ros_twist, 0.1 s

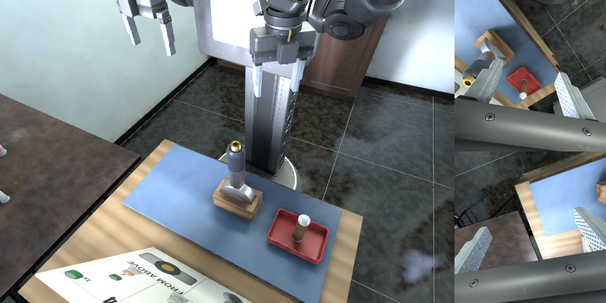R 370 -113 356, 0 0 -100, 0 100 0, 110. L 333 206 317, 0 0 -100, -68 73 1, 70. Camera 761 380 623, -54 -40 -74, -55 83 -4

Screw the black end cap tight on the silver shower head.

finished: true
